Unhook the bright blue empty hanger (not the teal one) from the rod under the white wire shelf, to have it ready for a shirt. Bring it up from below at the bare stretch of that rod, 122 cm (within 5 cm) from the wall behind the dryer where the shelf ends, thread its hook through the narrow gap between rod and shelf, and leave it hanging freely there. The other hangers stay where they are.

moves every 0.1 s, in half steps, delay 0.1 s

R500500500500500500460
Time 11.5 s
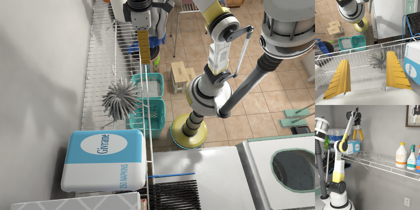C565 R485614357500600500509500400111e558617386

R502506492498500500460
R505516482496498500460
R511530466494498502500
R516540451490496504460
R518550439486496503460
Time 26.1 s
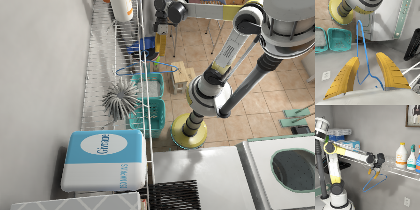C565 R499694426491588452532457415055e590614389

R510472508510502502500
R506482506506500502500
hold
hold
R500500500
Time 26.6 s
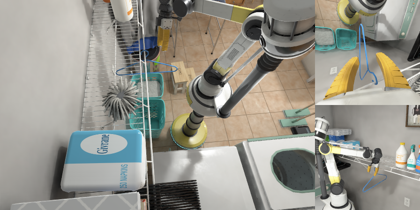C565 R501690427489590457531462413055e593615386

hold
hold
hold
hold
hold
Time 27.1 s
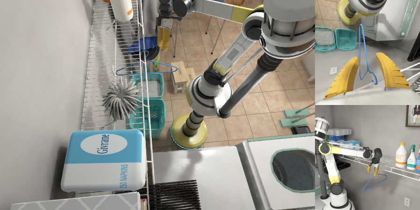C565 R501689427489590457531462413055e593615386

hold
hold
hold
hold
hold
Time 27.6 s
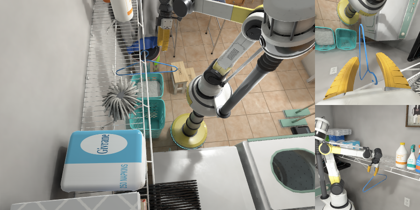C565 R501689427489590457531462413055e593615386

done
